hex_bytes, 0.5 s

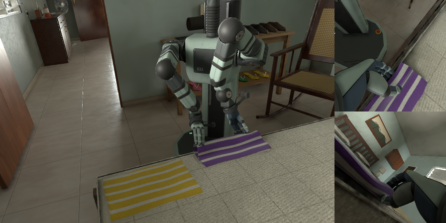R 107 604 822, -2 62 -78, -4 -78 -62, 28, tips 13 22 104, 18 60 105, 3 65 105, -10 63 102. L 318 599 893, 44 58 -69, -8 -74 -67, 35, tips 13 -16 105, 18 -62 105, 3 -64 105, -10 -64 102. Camera 636, -3 47 88, 100 7 0

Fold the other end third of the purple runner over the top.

82E80B859800800800C4C7FD8487FF8007A480080179580380078C80080080B867800800800E428067697D88008517F28018487F3800848800
